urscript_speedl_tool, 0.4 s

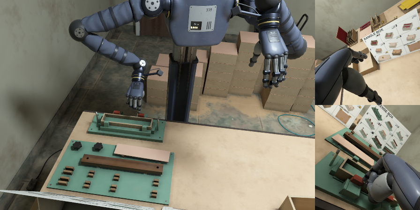R -64 816 916, -1 96 -29, -13 -28 -95, 0, tips 21 44 80, 17 47 124, 6 44 74, -10 40 66, -22 39 60. L 338 439 683, 0 100 0, -14 0 99, 96, tips 15 12 123, 21 -106 124, 4 -106 125, -13 -107 122, -28 -104 102. Base. Camera 902, 2 65 76, 100 -3 0

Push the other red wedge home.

speedl(in_tool([0.018, -0.003, 0.007, 0.00, 0.00, 0.00]), a=5) # right
rq_move(255) # right
set_thumb([0.000, 0.000, 0.000]) # right
set_index([0.000, 0.000, 0.000]) # right
set_middle([0.000, 0.000, 0.000]) # right
set_ring([0.000, 0.000, 0.000]) # right
set_little([0.000, 0.000, 0.000]) # right
speedl(in_tool([0.000, 0.000, 0.000, 0.00, 0.00, 0.00]), a=5) # left
rq_move(0) # left
set_thumb([0.000, 0.000, 0.000]) # left
set_index([0.000, 0.000, 0.000]) # left
set_middle([0.000, 0.000, 0.000]) # left
set_ring([0.000, 0.000, 0.000]) # left
set_little([0.000, 0.000, 0.000]) # left
set_base([0.000, 0.000, 0.000])
